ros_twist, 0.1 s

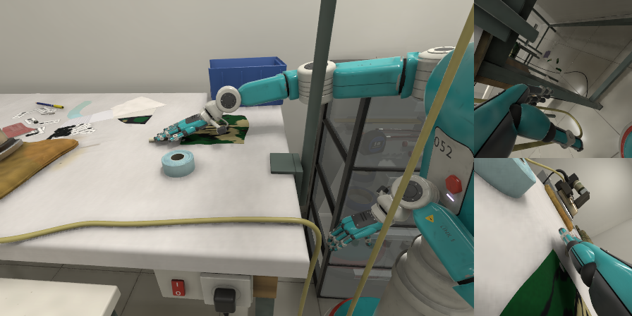R 585 -166 761, 30 8 -95, 91 27 31, 19, tips 37 69 49, 18 95 64, 3 100 69, -12 94 66, -26 81 56. L 207 -7 631, 0 0 -100, -100 0 0, 63, tips 10 8 81, 14 -69 82, 3 -70 83, -8 -70 80, -19 -69 68. Camera 398 357 1058, 9 -85 -52, -100 -9 -3

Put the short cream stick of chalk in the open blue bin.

right_twist: {linear: {x: -0.001, y: 0.005, z: -0.013}, angular: {x: 0.05, y: 0.04, z: -0.04}}
right_gripper: {position: 0.019}
right_thumb: {thumb_x: 0.000, thumb_y: 0.000, thumb_z: 0.000}
right_index: {index_x: 0.000, index_y: 0.000, index_z: 0.000}
right_middle: {middle_x: 0.000, middle_y: 0.000, middle_z: 0.000}
right_ring: {ring_x: 0.000, ring_y: 0.000, ring_z: 0.000}
right_little: {little_x: 0.000, little_y: 0.000, little_z: 0.000}
left_twist: {linear: {x: 0.000, y: 0.000, z: 0.000}, angular: {x: 0.00, y: 0.00, z: 0.00}}
left_gripper: {position: 0.063}
left_thumb: {thumb_x: 0.000, thumb_y: 0.000, thumb_z: 0.000}
left_index: {index_x: 0.000, index_y: 0.000, index_z: 0.000}
left_middle: {middle_x: 0.000, middle_y: 0.000, middle_z: 0.000}
left_ring: {ring_x: 0.000, ring_y: 0.000, ring_z: 0.000}
left_little: {little_x: 0.000, little_y: 0.000, little_z: 0.000}
